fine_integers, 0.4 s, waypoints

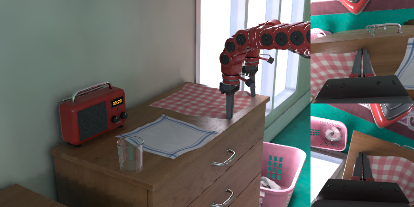R 251 -540 874, -8 5 -100, 54 84 0, 2. L 436 -320 873, 0 -1 -100, 71 71 0, 4. Camera 961 1155 1504, -15 -93 -35, -99 16 -3
25136,-53990,87390,-8598,-29266,-373,173,43594,-32017,87316,12022,28950,-67,368

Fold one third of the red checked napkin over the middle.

25235,-53845,87016,-8637,-29229,-454,424,43376,-32021,86947,12063,29040,-20,0
